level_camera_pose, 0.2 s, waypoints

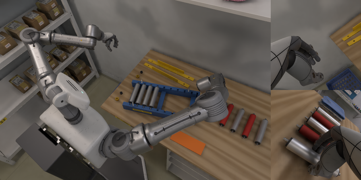R 379 1082 590, 0 100 0, 81 0 -59, 41, tips 14 22 134, 25 79 136, 7 79 135, -11 44 71. L -269 881 1026, 0 100 0, -60 0 -80, 30, tips 15 -27 134, 26 -74 135, 7 -74 135, -11 -43 71. Base. Camera 1103, -10 80 59, 99 12 0
R595770397500600500581500441041t500500500i500500500m500500500r500500500 L433720506500600500440500420030t500500500i500500500m500500500r500500500 B500500500

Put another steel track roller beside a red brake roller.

Rm500501500 L433720506500600500440500420031t500500499r500499499
